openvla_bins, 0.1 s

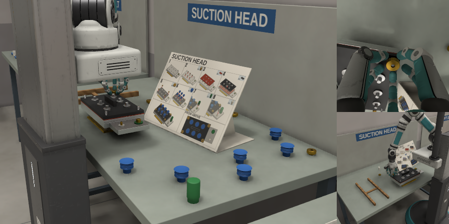R -232 -94 1657, 0 95 31, 97 7 -24, 39, tips 0 -28 146, 26 -9 146, 17 22 146, -16 22 146, -27 -8 146. Base. Camera 526, 0 -95 -31

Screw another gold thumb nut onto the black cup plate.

129 120 126 129 128 129 69 128 128 128 128 128 128 129 129 128 128 128 128 128 128 128 128 128 128
